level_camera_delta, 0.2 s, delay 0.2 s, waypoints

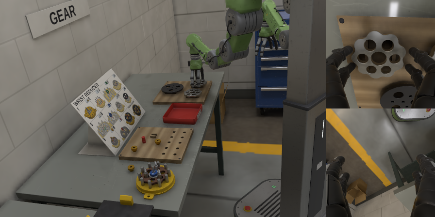R 546 617 1868, 0 100 0, -78 0 -62, 126, tips 18 -74 147, 18 74 147, -18 74 147, -18 -74 147. L 113 735 1804, 0 100 0, -29 0 -96, 103, tips 19 59 146, 18 -59 147, -18 -59 147, -18 59 146. Base. Camera 761, -6 44 90, 99 14 0

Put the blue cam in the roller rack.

R500500500500500500500 L500453499500500500471t500488500i500518496m500519494r500480493 B500500500
